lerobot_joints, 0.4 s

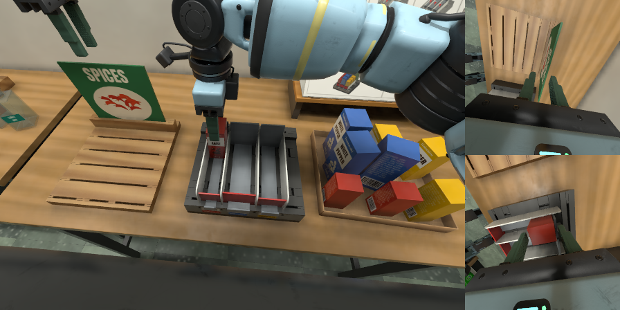R joints 125 1 -89 78 97 -93 -13, 494 66 972, -1 0 -100, 100 -1 -1, 60. L joints 142 45 -97 76 -76 103 -58, 574 333 1089, 0 0 -100, 100 0 0, 28. Torso joints 389. Base. Camera 193 6 1282, 58 5 -81, 8 -100 0
{"right_j1.pos": 125.1, "right_j2.pos": 0.8, "right_j3.pos": -88.7, "right_j4.pos": 77.6, "right_j5.pos": 96.9, "right_j6.pos": -92.8, "right_j7.pos": -12.7, "right_grip.pos": 55, "left_j1.pos": 141.6, "left_j2.pos": 44.6, "left_j3.pos": -96.9, "left_j4.pos": 75.8, "left_j5.pos": -76.2, "left_j6.pos": 103.2, "left_j7.pos": -58.4, "left_grip.pos": 25, "t1.pos": 389.5, "forward.pos": 0.0, "left.pos": 0.0, "turn_left.pos": 0.0}

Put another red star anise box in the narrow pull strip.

{"right_j1.pos": 127.5, "right_j2.pos": 0.4, "right_j3.pos": -86.3, "right_j4.pos": 76.1, "right_j5.pos": 98.6, "right_j6.pos": -95.8, "right_j7.pos": -13.3, "right_grip.pos": 55, "left_j1.pos": 141.6, "left_j2.pos": 44.6, "left_j3.pos": -96.9, "left_j4.pos": 75.7, "left_j5.pos": -76.2, "left_j6.pos": 103.2, "left_j7.pos": -58.4, "left_grip.pos": 25, "t1.pos": 389.5, "forward.pos": 0.1, "left.pos": -0.2, "turn_left.pos": 0.0}
